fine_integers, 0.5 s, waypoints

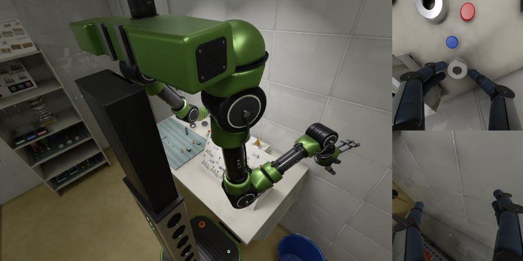R 539 -436 294, 78 -37 -50, 51 -9 86, 126, tips 0 -75 146, 12 74 147, -12 74 147. L 631 326 33, -5 -7 -100, 66 74 -8, 42, tips 0 30 145, 12 -29 146, -12 -30 147. Base. Camera -224 -471 939, 48 63 -61, 73 -67 -12
53928,-43568,29423,17364,12762,5881,12610,0,-7489,14557,1151,7372,14670,-1152,7372,14670,63082,32606,3339,-11087,-29108,1252,4200,0,2965,14520,1152,-2897,14650,-1152,-2992,14650,0,0,0

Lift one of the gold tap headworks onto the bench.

53917,-43671,29380,17367,12760,5887,12610,0,-7483,14560,1152,7361,14675,-1151,7361,14675,62569,27433,14473,-11089,-29095,1265,5395,0,3582,14519,1152,-3528,14650,-1151,-3571,14649,-34,28,2
